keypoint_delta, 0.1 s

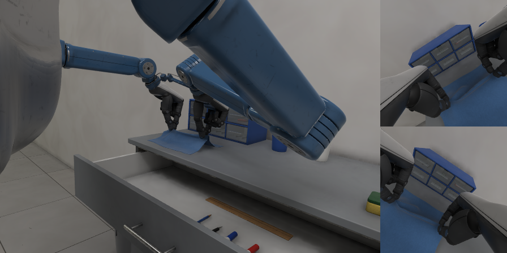R 67 233 1005, -5 100 7, 70 -1 71, 0, tips 22 59 174, 25 78 176, 9 64 89, -14 61 79, -31 59 72. L -62 233 1135, 9 99 -5, -69 2 -72, 0, tips 22 -55 177, 24 -71 178, 9 -64 89, -14 -61 79, -31 -59 72. Camera 449, 1 20 98, 100 -5 0

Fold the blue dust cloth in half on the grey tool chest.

R497459495504500509504498510t503528488i503472487m500500500r500500500l501500500 L496459495504500504510498511t504462483i507537481m500500500r499500500l501500500
